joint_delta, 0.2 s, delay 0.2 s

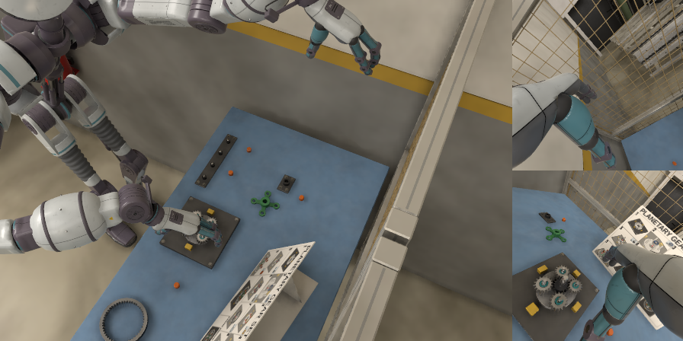R joints 95 58 -78 112 61 -57 32, 724 -200 126, 1 1 -100, 90 43 1, 119, tips 21 -35 139, 30 150 139, 6 151 140. L joints 127 8 -35 42 22 -100 15, 952 189 668, 7 17 -98, -98 -15 -10, 119, tips 21 14 152, 30 -130 154, 6 -130 154. Torso joints 484. Camera 1253 -597 1458, -31 45 -84, 83 56 -1

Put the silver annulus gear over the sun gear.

R480597498493534554447500t500502502i500499501m500499500 L501500500499500500499500
